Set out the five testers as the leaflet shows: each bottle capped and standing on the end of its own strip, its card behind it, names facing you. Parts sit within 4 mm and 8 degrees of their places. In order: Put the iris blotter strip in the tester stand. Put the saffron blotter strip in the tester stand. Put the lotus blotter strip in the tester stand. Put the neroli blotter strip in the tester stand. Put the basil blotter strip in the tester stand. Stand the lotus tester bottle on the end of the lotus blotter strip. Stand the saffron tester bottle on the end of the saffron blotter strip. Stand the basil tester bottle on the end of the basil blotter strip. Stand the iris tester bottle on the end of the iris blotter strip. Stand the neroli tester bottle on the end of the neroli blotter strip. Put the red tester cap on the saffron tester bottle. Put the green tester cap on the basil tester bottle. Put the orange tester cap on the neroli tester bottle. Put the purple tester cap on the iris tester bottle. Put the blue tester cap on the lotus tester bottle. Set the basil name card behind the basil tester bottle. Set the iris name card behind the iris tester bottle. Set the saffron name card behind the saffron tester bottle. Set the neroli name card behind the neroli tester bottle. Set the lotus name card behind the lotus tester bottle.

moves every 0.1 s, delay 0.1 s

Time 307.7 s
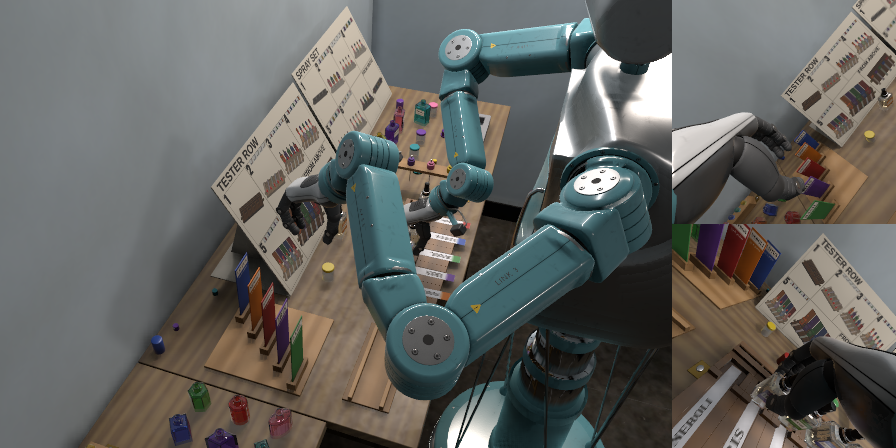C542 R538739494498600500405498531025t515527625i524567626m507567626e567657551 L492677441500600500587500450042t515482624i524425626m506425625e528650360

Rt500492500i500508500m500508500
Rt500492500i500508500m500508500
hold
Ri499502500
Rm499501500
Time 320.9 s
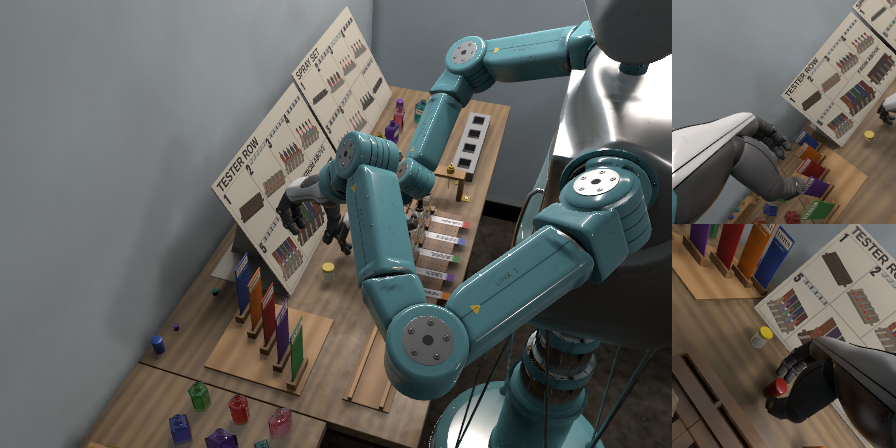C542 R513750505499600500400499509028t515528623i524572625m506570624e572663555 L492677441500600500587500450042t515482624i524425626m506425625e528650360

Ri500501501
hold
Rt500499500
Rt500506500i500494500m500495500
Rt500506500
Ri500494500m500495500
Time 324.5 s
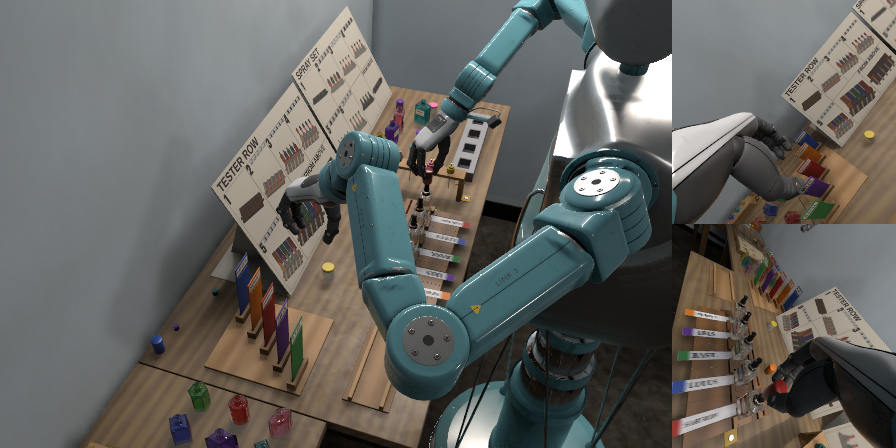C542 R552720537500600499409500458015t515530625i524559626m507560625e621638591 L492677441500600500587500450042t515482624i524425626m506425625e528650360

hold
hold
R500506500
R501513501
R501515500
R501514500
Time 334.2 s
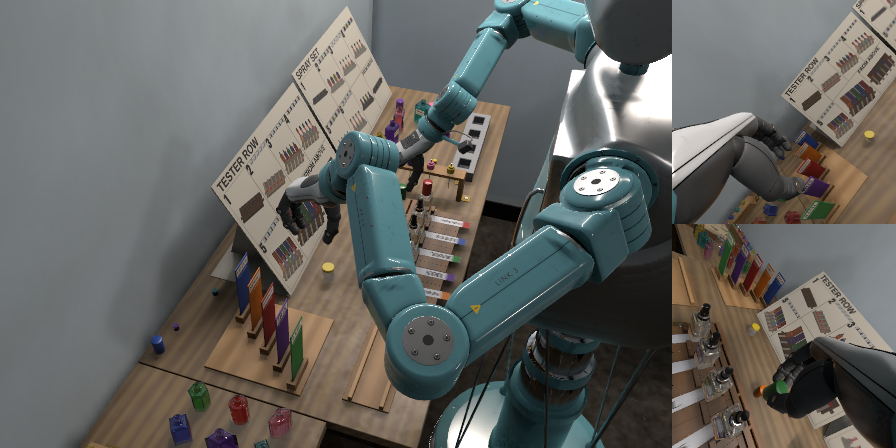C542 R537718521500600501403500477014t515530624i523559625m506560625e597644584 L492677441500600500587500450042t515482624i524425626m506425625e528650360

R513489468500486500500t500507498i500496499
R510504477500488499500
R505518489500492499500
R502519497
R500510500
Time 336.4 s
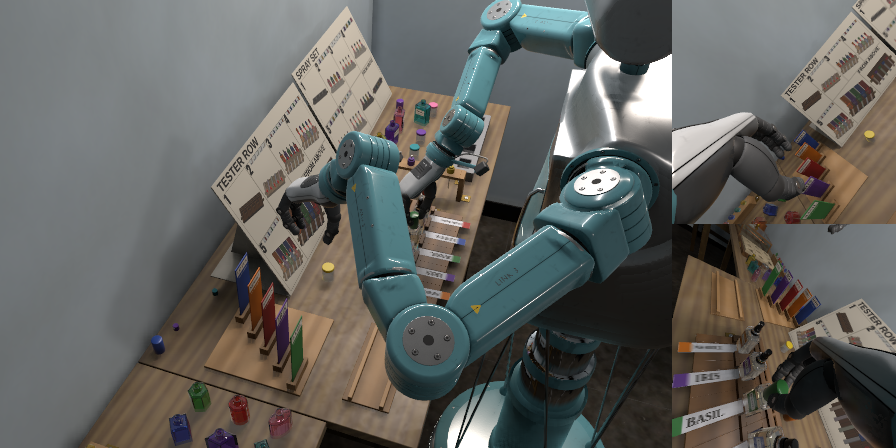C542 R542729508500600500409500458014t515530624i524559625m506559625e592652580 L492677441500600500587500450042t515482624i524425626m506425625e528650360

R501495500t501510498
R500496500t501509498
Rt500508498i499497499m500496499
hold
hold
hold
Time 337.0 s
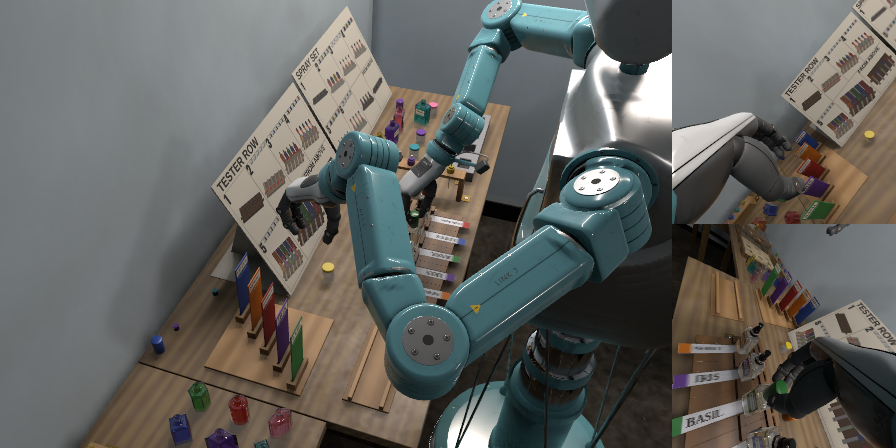C542 R542727508500600500409500458015t515530624i524559625m506559625e593651580 L491677441500600500587500450042t515482624i524425626m506425625e528650360

hold
hold
R500501500
R500503500
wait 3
Rt500504499i500498499m500498499
Rt501500500i500499500m500499500
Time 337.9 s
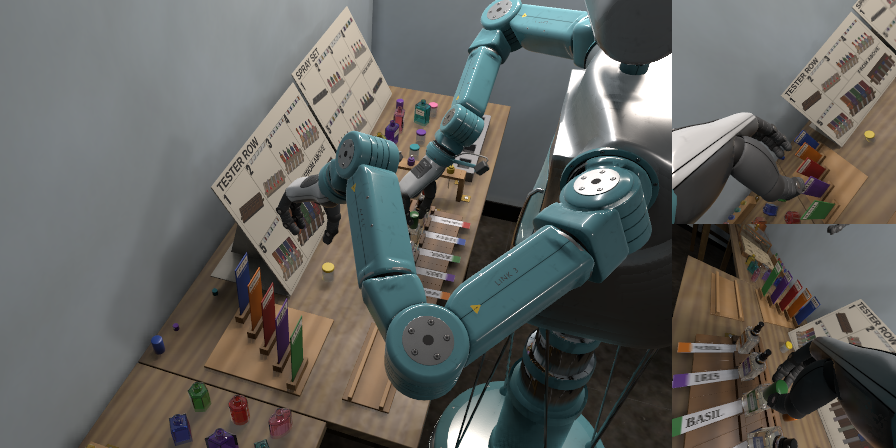C542 R542728508500600500409500458015t515529624i524559625m506559625e593652580 L492677441500600500587500450042t515482624i524425626m506425625e528650360

Rt500499500i500501500m500501500
Rt500499500i500502500m500502500
Rt500498500i500503500m500503500
Rt500498500i500503500m500503500
Rt500493500i500510500m500510500
Rt500493500i500510500m500510500
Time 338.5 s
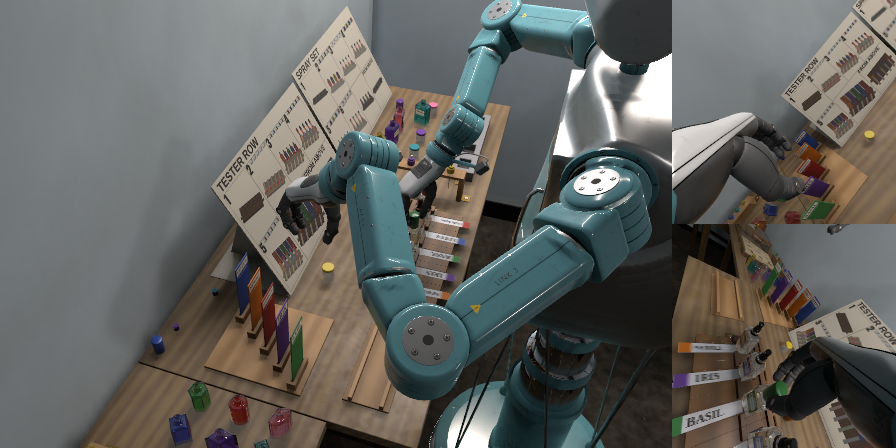C542 R542728508500600500409500458022t515526625i524563625m506563625e593652580 L492677441500600500587500450042t515482624i524425626m506425625e528650360

hold
Rt500499500
hold
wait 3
R500492500e499493501
R500477500500501500500e499484504
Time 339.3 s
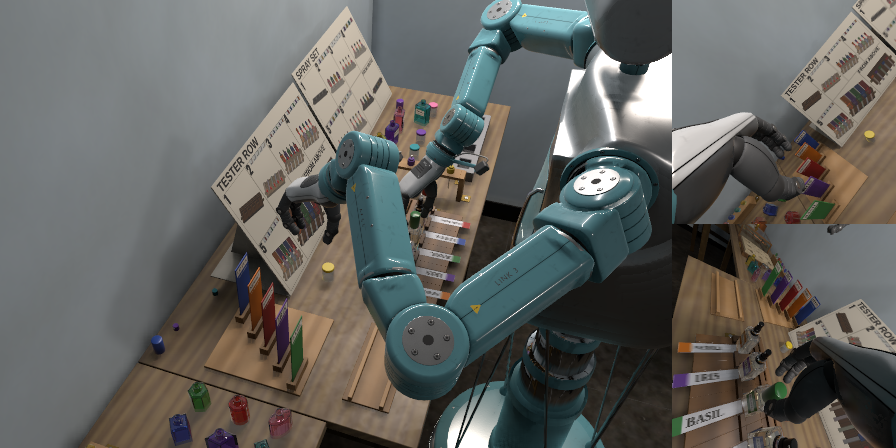C542 R542728508500600500409500458036t515521625i524572625m506572625e593652580 L492677441500600500587500450042t515482624i524425626m506425625e528650360

R494473507500504500500e501481505
R484484517500509500500e503487505
R474502526500511500500e502496502
R470520531500510500500e500506499
R470533530500509501500e497515495
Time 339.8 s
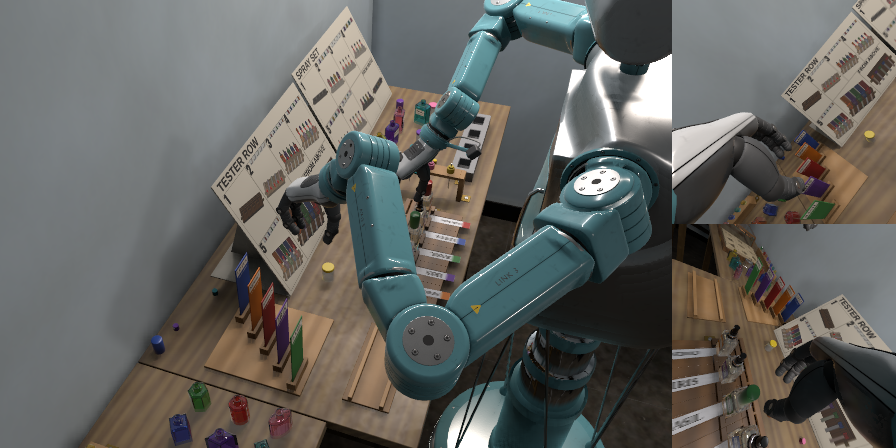C542 R534722516500600500405500469036t515521625i524572625m506572625e593646581 L492677441500600500587500450042t515482624i524425626m506425625e528650360

R473540527500508501500
R480539520500507501500
R490536510500506500500
R497527503500504500500
R500513501
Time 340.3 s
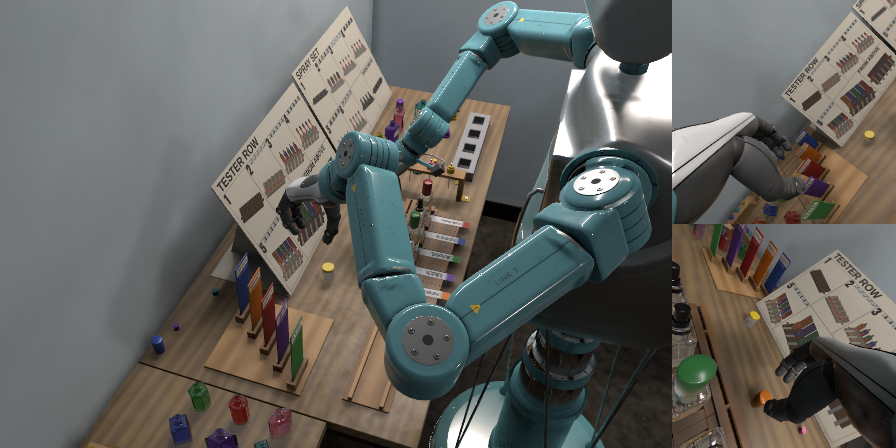C542 R524741526500600500402500482036t515521625i524572625m506572625e591657577 L491677441500600500587500450042t515482624i524425626m506425625e528650360

hold
R501500500501500501500
hold
hold
R500500501
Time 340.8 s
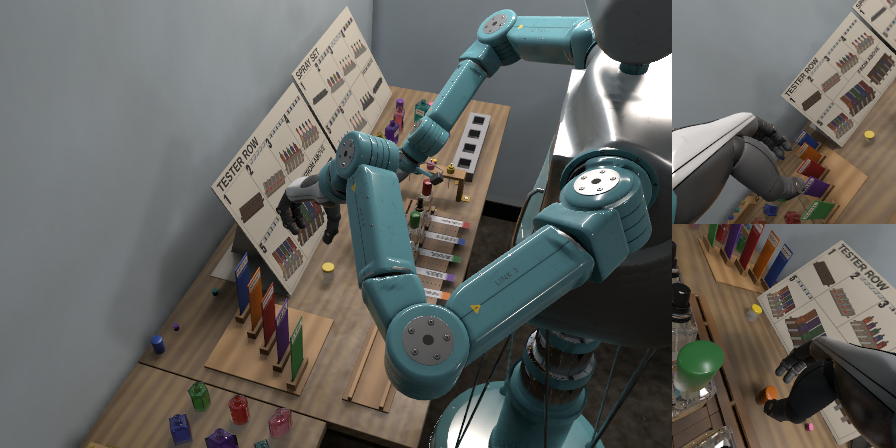C542 R524743526499600500402499483036t515521625i524572625m506572625e591658577 L492677441500600500587500450042t515482624i524425626m506425625e528650360

hold
hold
hold
R501508501
R502516501
R501517501499500500500
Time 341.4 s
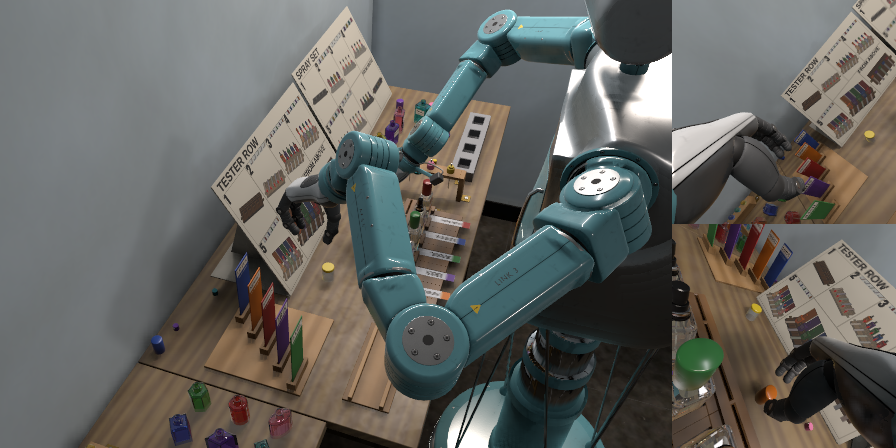C542 R524744527499600500402499483036t515521625i524572625m506572625e592659577 L492677441500600500587500450042t515482624i524425626m506425625e528650360

R500513500e498505496
R500507500
hold
hold
hold
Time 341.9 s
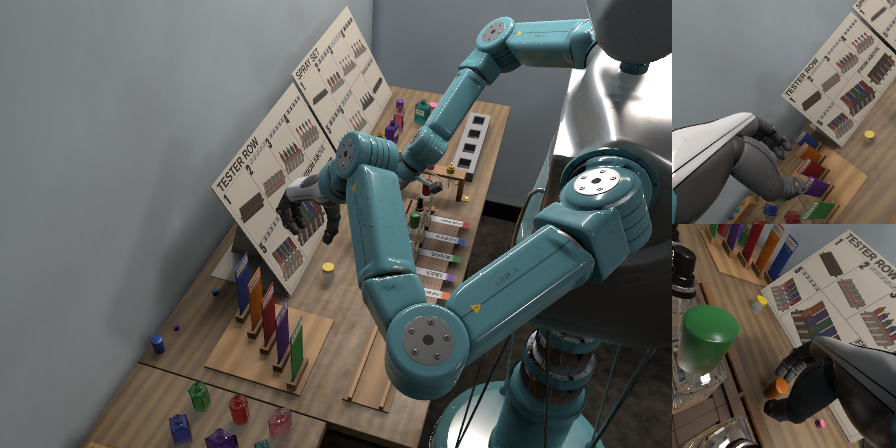C542 R525750527499600500402499483036t515521625i524572625m506572625e591662575 L492677441500600500587500450042t515482624i524425626m506425625e528650360

Rt500507500i500495500m500495500
hold
Rt500506500i499495500m500495500
Rt500505500i499494500m500495500
Rt500505500i500495500m500495500
Rt500505500i500494500m500495500
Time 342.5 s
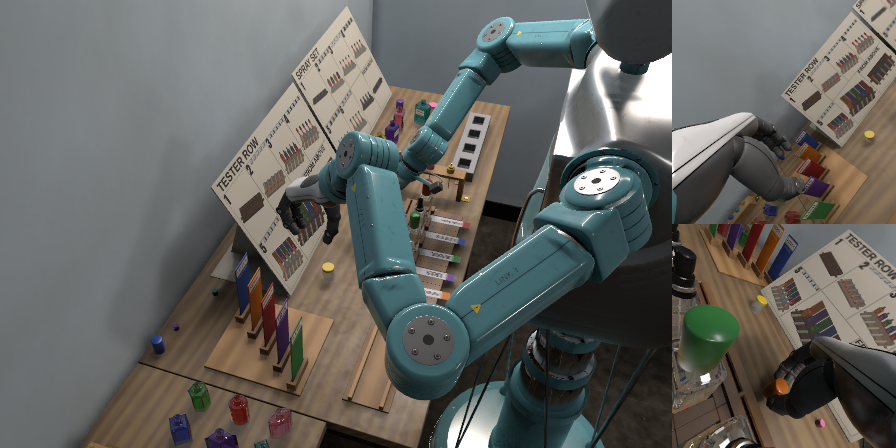C542 R525750527499600500402499483019t515530625i524564626m506564625e591662575 L492677441500600500587500450042t515482624i524425626m506425625e528650360

Rt500505500i500494500m500495500
Rt500500499i500499500m500495500
Rt500504498i500498499m500499499
Rt501509497i499496498m500498498
Rt501512497i499495498m500498498
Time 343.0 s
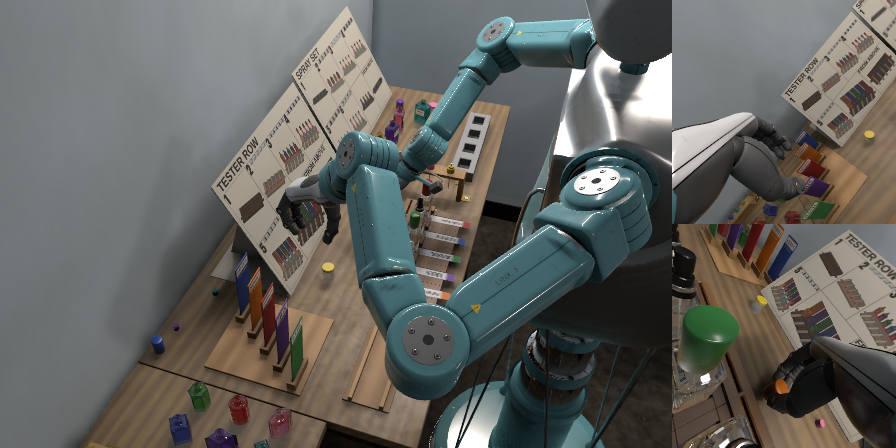C542 R525750527499600500402499483016t515530624i524562626m506561626e591662575 L492677441500600500587500450042t515482624i524425626m506425625e528650360

Rt501509498i499496499
hold
R500491499500501500500i499495499
R500474497500502500500
R501463489500504500500
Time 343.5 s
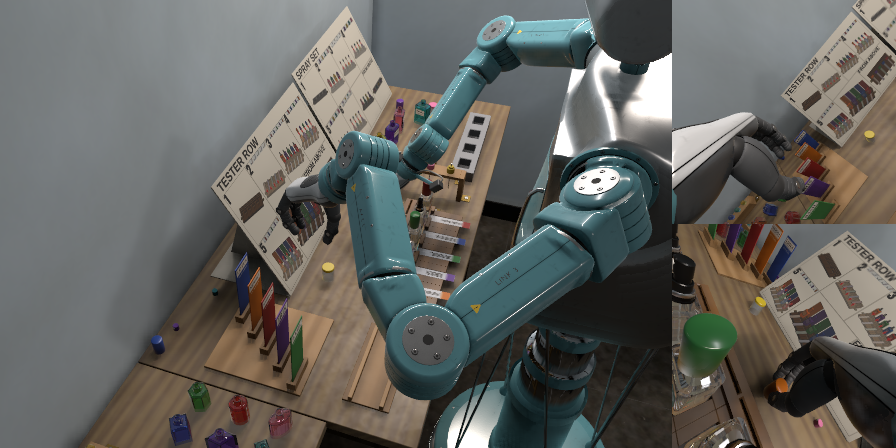C542 R525745526499600500401499484015t515532624i524562626m506562625e592659576 L491677441500600500587500450042t515482624i524425626m506425625e528650360

R504461475500505500500t500509498
R507465465500506499500t501510498i499494498m500496499e486492495
R507469459500506499500t501511497m500495498e480495489
R508471457500505500500e477498484
R509470457500505500500
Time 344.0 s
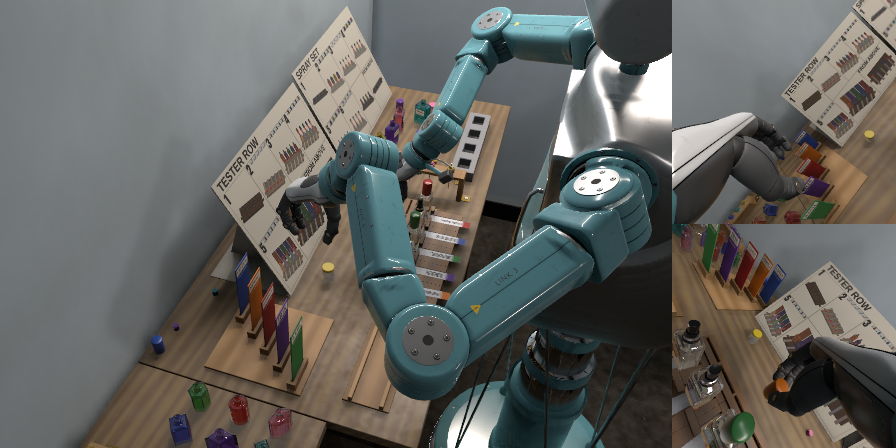C542 R528727508499600499400499494014t515532624i524562626m506562625e585656573 L491677441500600500587500450042t515482624i524425626m506425625e528650360

R508471457500505500500i499494498
R506471457500505500500
R506476456500506499500e470500467
R506485456500507499500e470503461
R505500465500506500500e479509466
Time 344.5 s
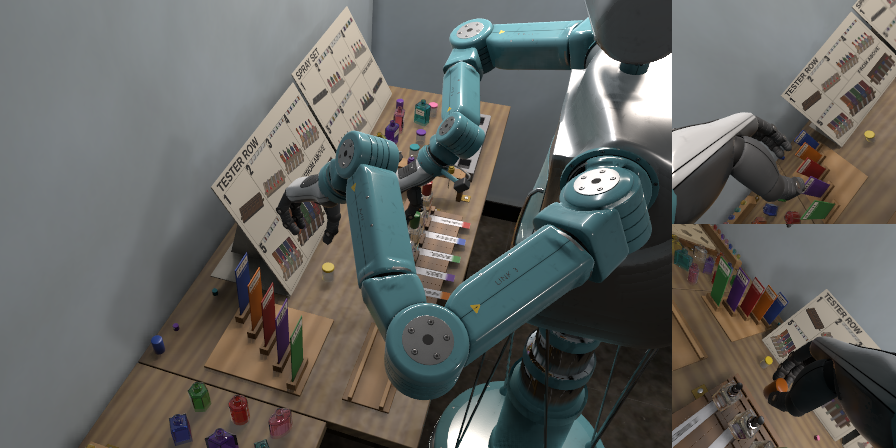C542 R532713485500600499400500505014t515532624i524561626m506562625e570656557 L492677441500600500587500450042t515482624i524425626m506425625e528650360

R503517481500504500500e492515479
R501521494e500513491
R501513499
hold
R500500499
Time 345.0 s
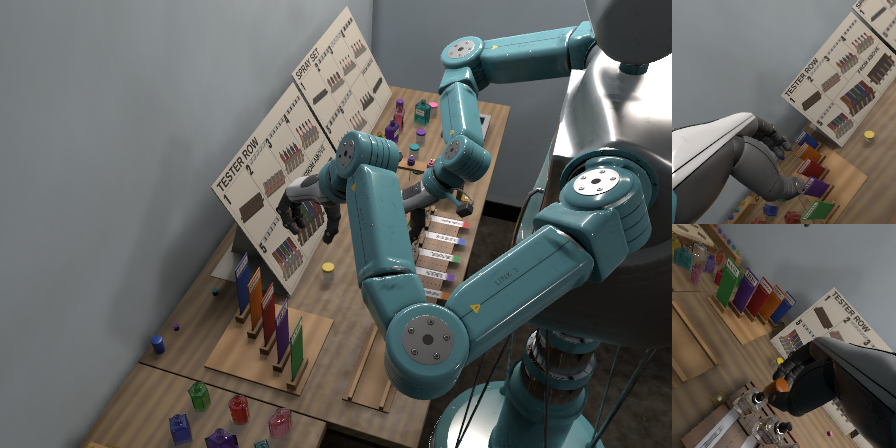C542 R533720480500600499400500509014t515532624i524561626m506562625e568661551 L492677441500600500587500450042t515482624i524425626m506425625e528650360

hold
hold
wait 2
R501504500498500501500
R502508500497500501500
R502510499
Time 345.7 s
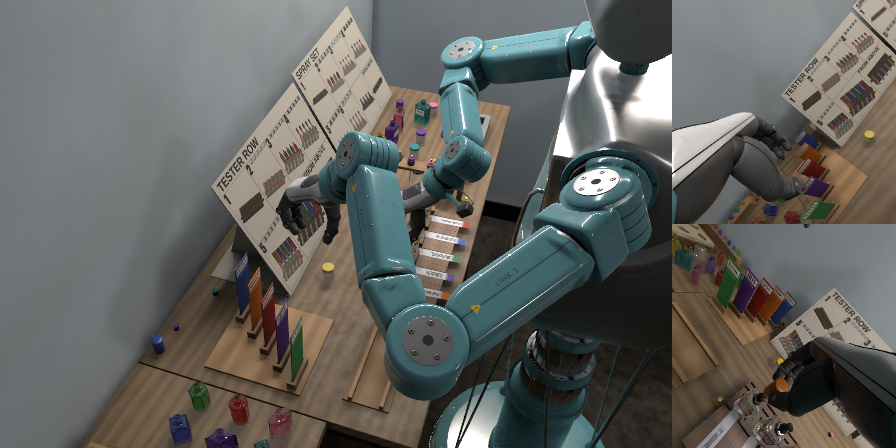C542 R533720480499600498400499509014t515532624i524561626m506562625e568662551 L491677441500600500587500450042t515482624i524425626m506425625e528650360

R501508499
R500505499
hold
hold
hold
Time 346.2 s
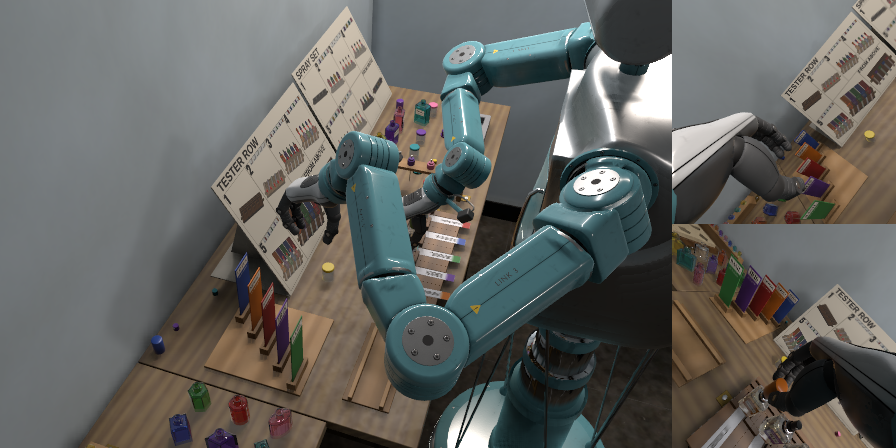C542 R534724480499600497400499509014t515532624i524561625m506562625e570664551 L492677441500600500587500450042t515482624i524425626m506425625e528650360

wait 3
R500506501
R500511501
R500511501
R500508501
R500507500
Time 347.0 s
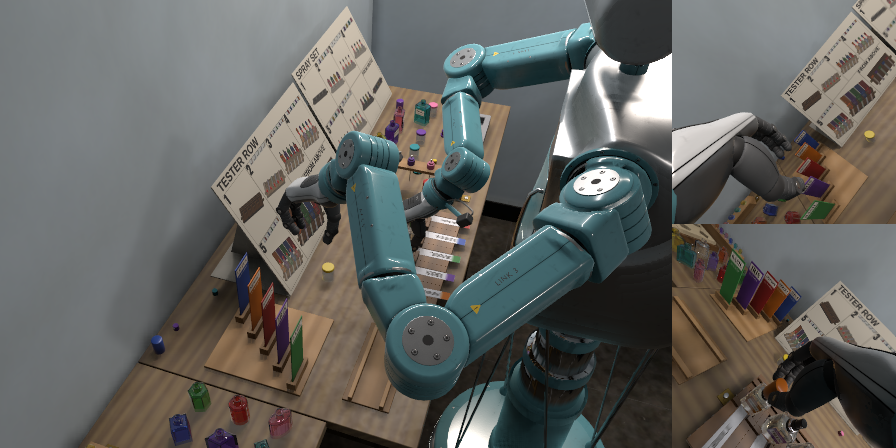C542 R534727480499600497400499509014t515532624i524561625m506562625e571666551 L492677441500600500587500450042t515482624i524425626m506425625e528650360

R500507500
hold
hold
R500500500
R500498500
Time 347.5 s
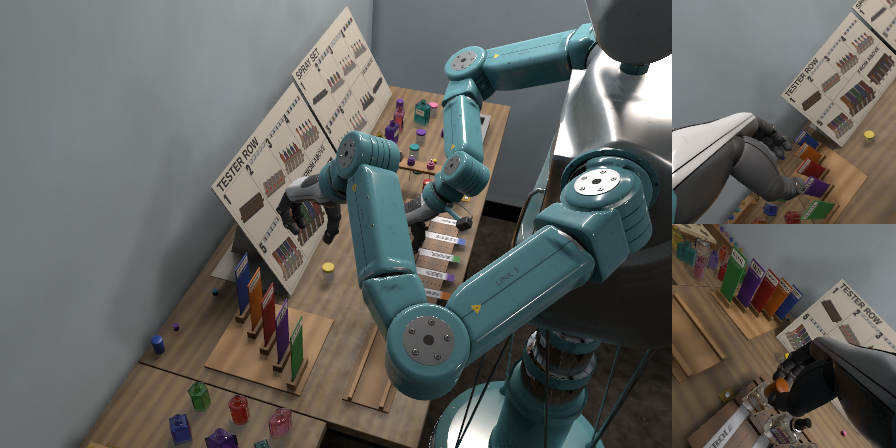C542 R534729480499600497400499509014t515532624i524561625m506561624e571667551 L492677441500600500587500450042t515482624i524425626m506425625e528650360

R500498500e498496500
R499498500
hold
hold
hold
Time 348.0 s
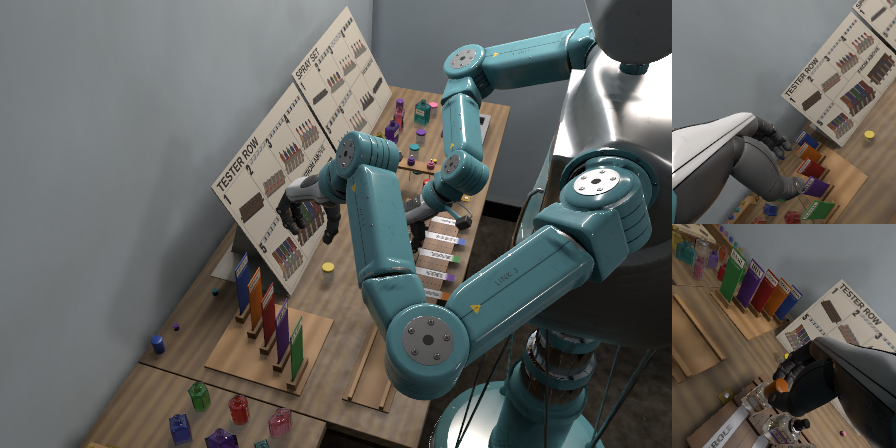C542 R533728480499600497400499509014t515532624i524561625m506561625e570666551 L492677441500600500587500450042t515482624i524425626m506425625e528650360

hold
hold
R500501500
R500502500
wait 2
Rt501508498i499495499m500497499 L500483500
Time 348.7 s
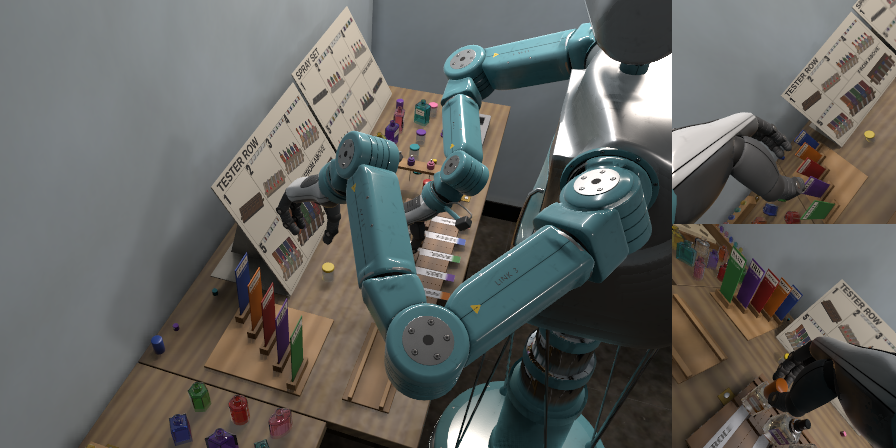C542 R533728480499600497400499509014t515532624i524561625m506561625e571666551 L492677441500600500587500450042t515482624i524425626m506425625e528650360

Rt500503500i500498500m500499500 L499465500
Rt500499500i500501500m500501500 L499452500
R501498501t500499500m500501500 L500449499
R501487500500501500500t500498500i500502500m500502500 L500450499
R500473502t500498500i500503500m500503500 L500458500
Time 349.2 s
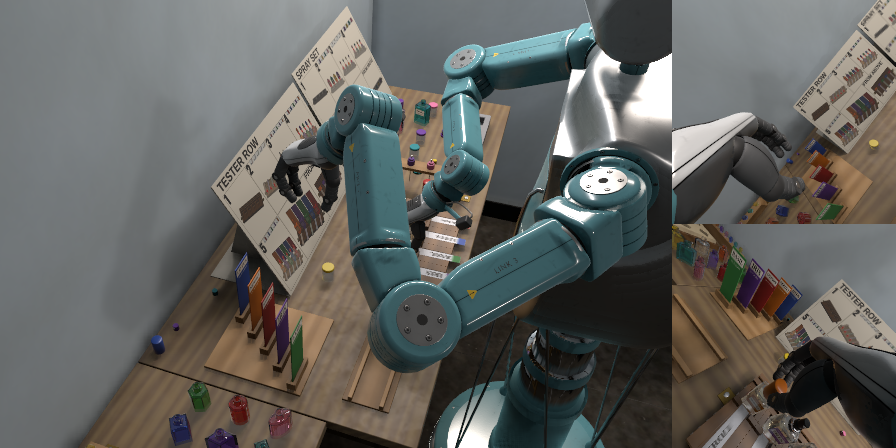C542 R534726480499600497400499509018t515530625i524563626m506563625e570665551 L491654441500600500587500450042t515481624i524425626m506425625e523641365

R500467515500503500500t500495500i500506500m500506500e500481515 L500475500
R501471531500504500500t500492500i500509500m500508500e508479526
R502485544500505500500e519484535
R504499551500504500500m500504500e529489539
R505506554501504500500e534491538
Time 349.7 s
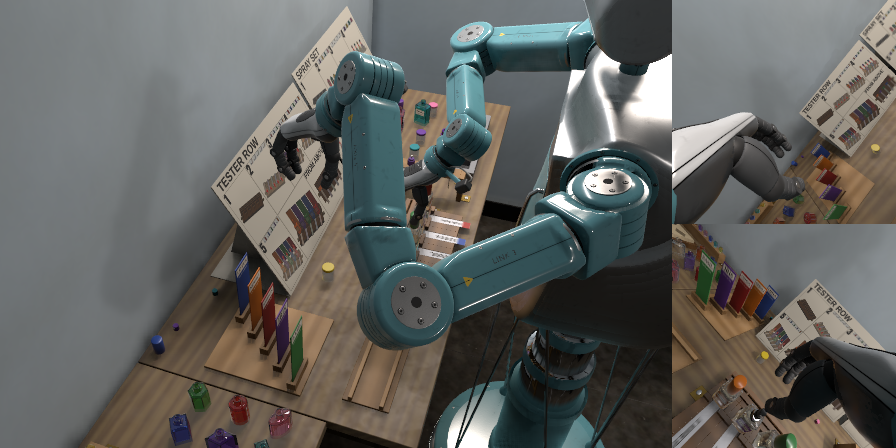C542 R534715494498600497401499515034t515522625i524572626m506571625e574658561 L491648441500600500587500450042t515481624i524425626m506425625e521639367

R505506553501504500500e537490536
R503505554500504499500e538489531 L500500500
R503505555500504499500e540489528
R503506555500504500500e541489525
R505507554501504500500e539489521
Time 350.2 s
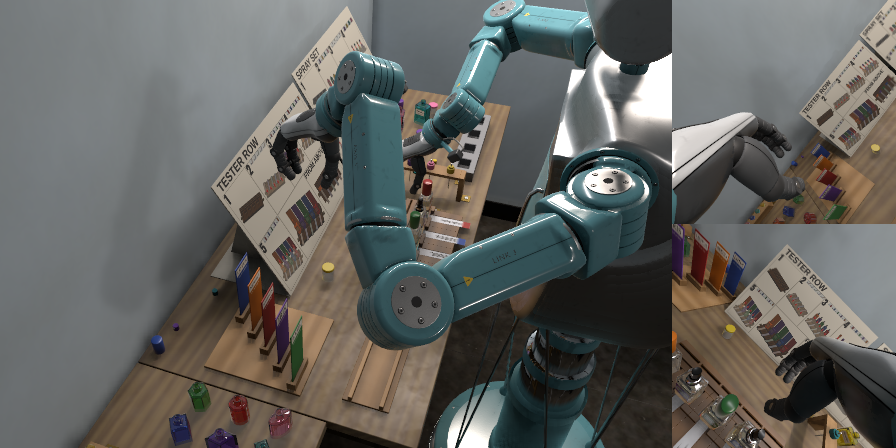C542 R536719526499600497403499523036t515521625i524573626m506572625e598651583 L491648441500600500587500450042t515481624i524425626m506425625e521638367

R505506554501505500500e537489517
R504505555500505500500
R503505554500504500500
R503507554500504500500
R504507553501504500500
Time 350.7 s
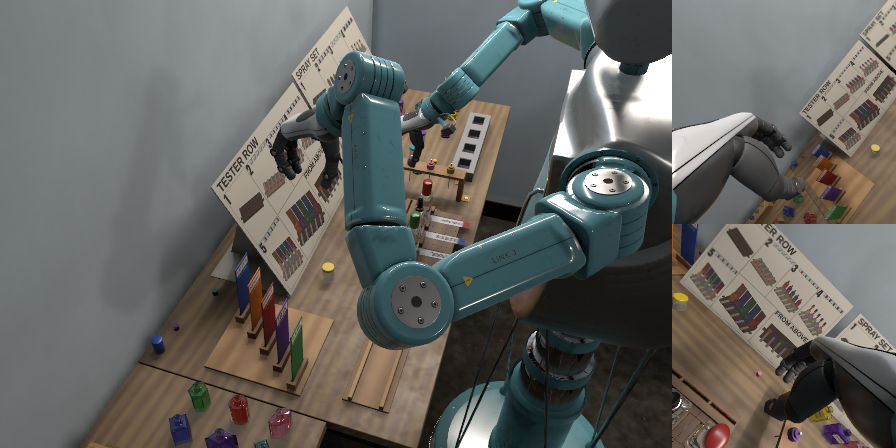C542 R538721552498600498404499530036t515521625i524573626m506572625e613647589 L491648441500600500587500450042t515481624i524425626m506425625e521638367

R505507553501504500500
R504507553500504500500e517491503
R503508553500505500500
R503507554501505500500
R505506554501504499500
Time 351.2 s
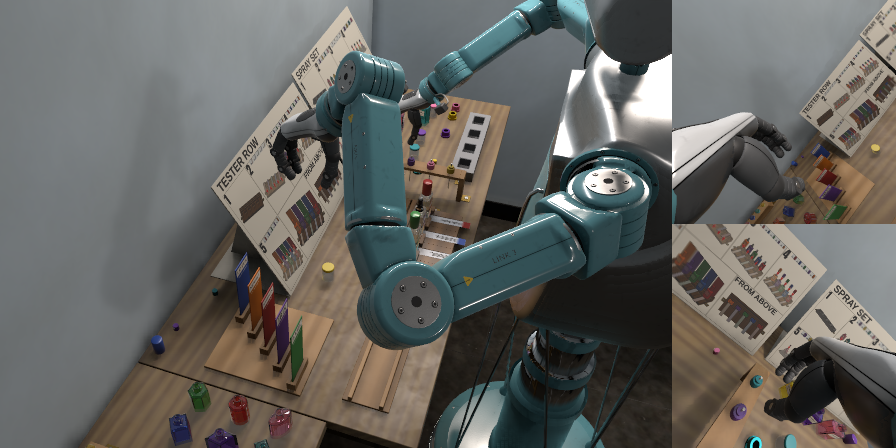C542 R540726583499600499407499538036t515521625i524573626m506572625e625643591 L491648441500600500587500450042t515481624i524425626m506425625e521638367

R505505554500504500500
R505505554500504500500
R505505554501504500500
R503505554501504500500
R503505554501504500500e484499499
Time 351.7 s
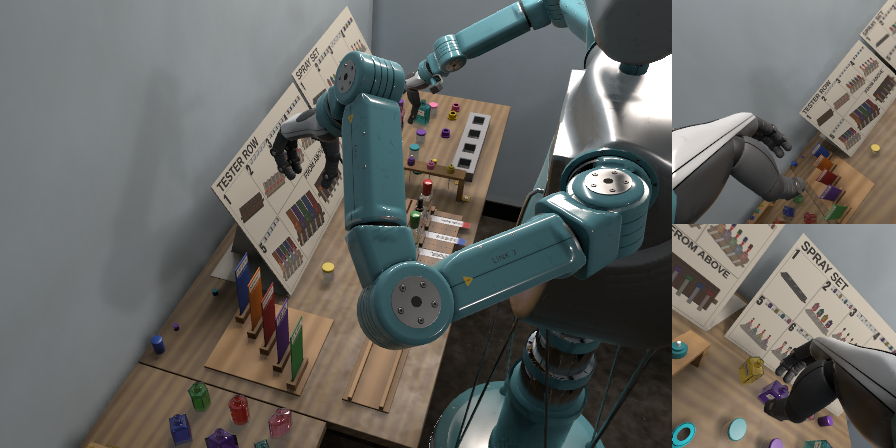C542 R542729612499600499410500544036t515521625i524573626m506572625e625643591 L491648441500600500587500450042t515481624i524425626m506425625e521638367

R503504554501504500500
R503503555501505500500
R504504551501504500500
R503503532501502500500
hold
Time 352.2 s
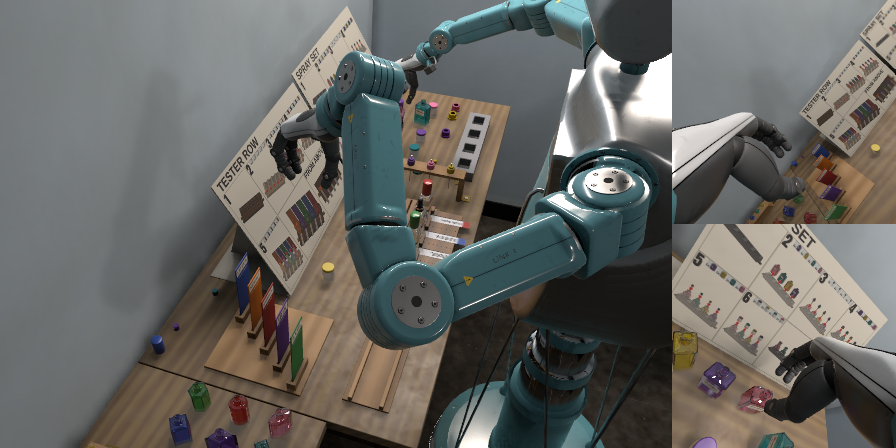C542 R543731637499600500414500550036t515521625i524573626m506572625e615648589 L491648441500600500587500450042t515481624i524425626m506425625e521638367

hold
R500501500
hold
L500500500
hold
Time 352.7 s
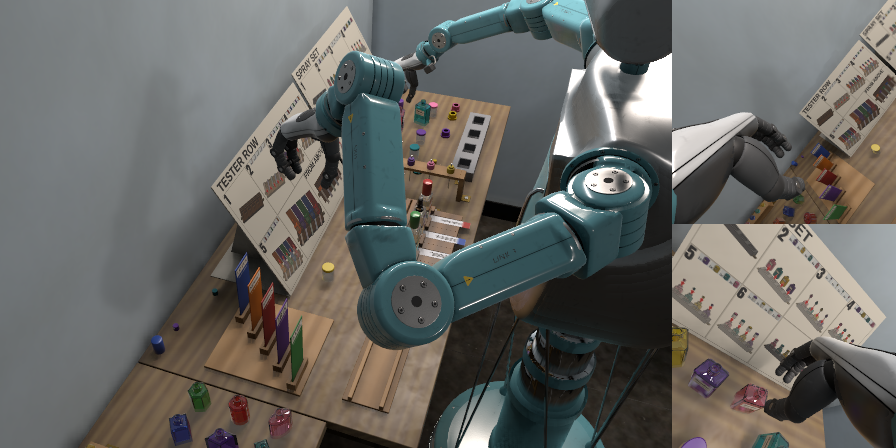C542 R543731638499600500414499550036t515521625i524573626m506572625e615649589 L491648441500600500587500450042t515481624i524425626m506425625e521638367

R500499500 L501500500
Re502499502 L501502501e498503502
L500505502e497508504
Re504502503 L500508501e497511504
R500498500e505502503 L500509500e498512502
Re506504503 L500512500e497515502
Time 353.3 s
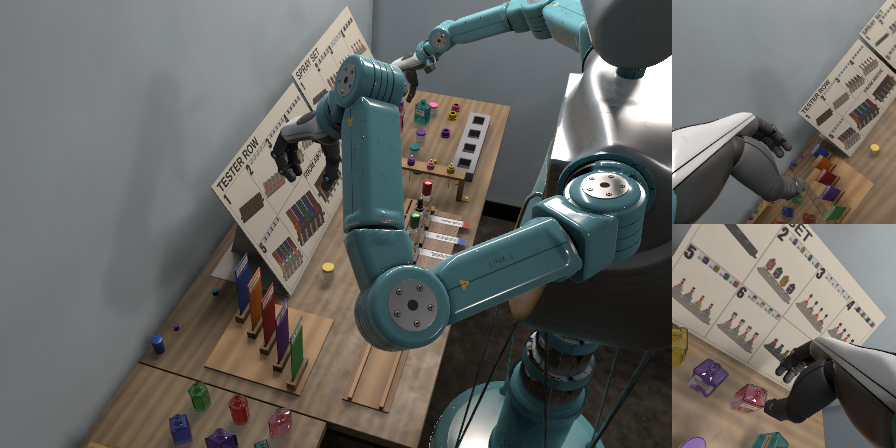C542 R543731638499600500414499550036t515521625i524573626m506572625e617649590 L492650441500600500587500450042t515481624i524425626m506425625e520643368

Re506504504 L500513500e497517503
Re507506504 L499516500e496518502
Re508507504 L499517500500500499500e496519502
Re508509504 L500518500e495521503
Re509510504 L500519500e495523503
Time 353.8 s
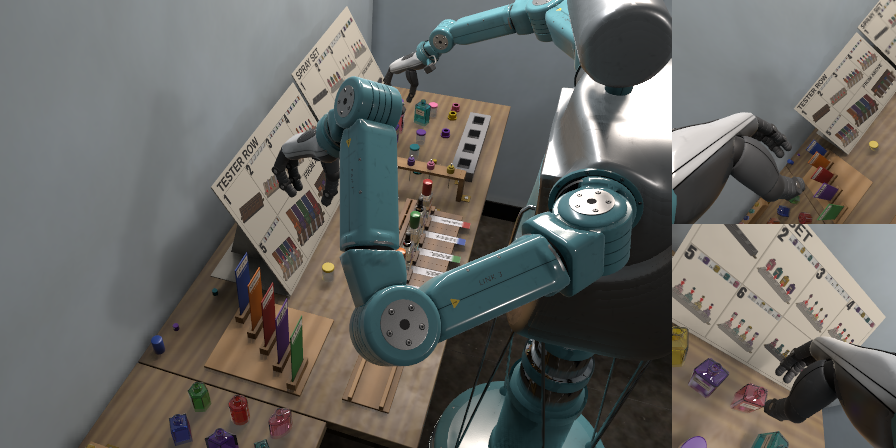C542 R543730638499600500414499550036t515521625i524573626m506572625e620653592 L491659441501600500587500450042t515481624i524425626m506425625e518653369

Re509512504 L500521500e495524502
Re509514503 L500522500e495524502
R500499500e508514503 L500522500e495524502
Re508515502 L500522500e495524502
Re507515502 L500523500e495524501
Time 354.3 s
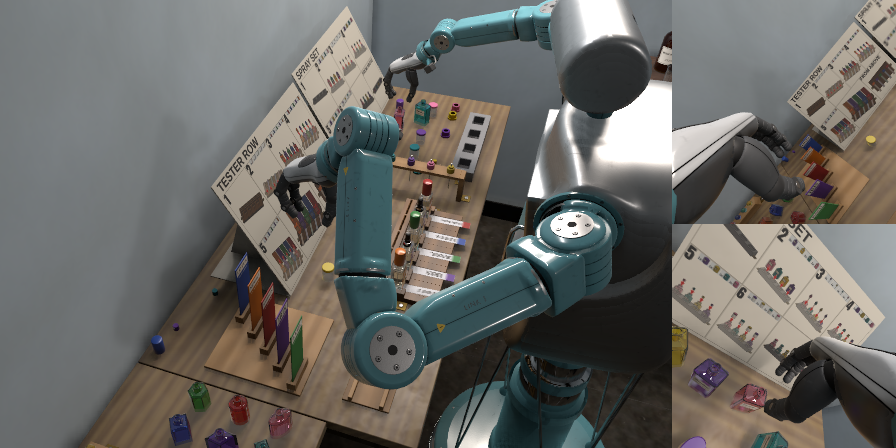C542 R543730638499600500414499550036t515521625i524573626m506572625e625660594 L491670441500600500587500450042t515481624i524425626m506425625e516666370

Re506516502 L500524500e495524501
Re506517502 L500523500e494524501
Re506519502 L500522500e494524502
Re505519501 L499521500e494524502
Re504517501 L500520500e494522502
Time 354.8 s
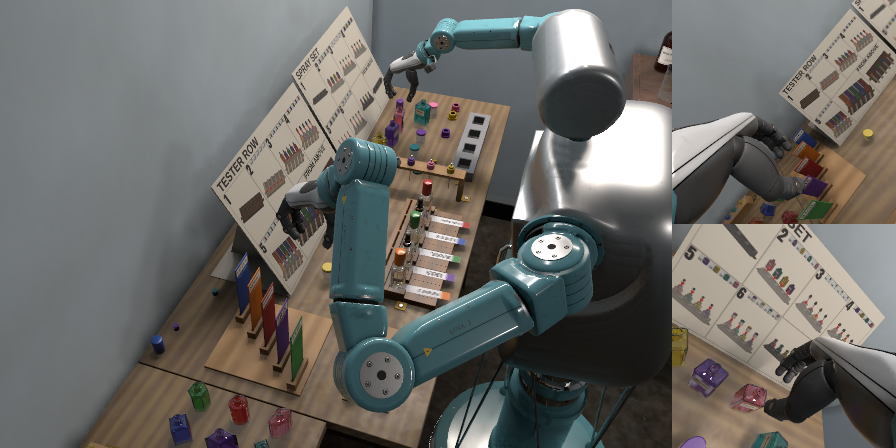C542 R543730638499600500414499550036t515521625i524573626m506572625e628669595 L491682441501600500587500450042t515481624i524425626m506425625e513679371

Re503518501 L500520500e493522502
Re503520501 L500518500e492522503
R500501500e502520501 L500516500e492520504
Re501517501 L501515500e493517503
R500501500e500513501 L500513500e495515502
